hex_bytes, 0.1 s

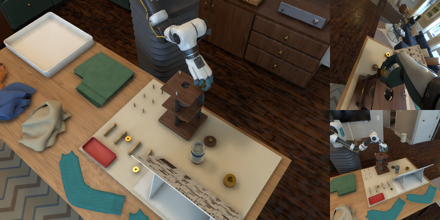R 124 911 751, 1 100 0, 59 0 -81, 18, tips 13 31 124, 25 63 125, 6 65 125, -10 43 56, -22 41 51. Base. Camera 1199, -3 83 56, 100 3 0

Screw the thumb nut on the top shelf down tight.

800800800800800800F227E077982D81284781380584781A800800800800800800800800800
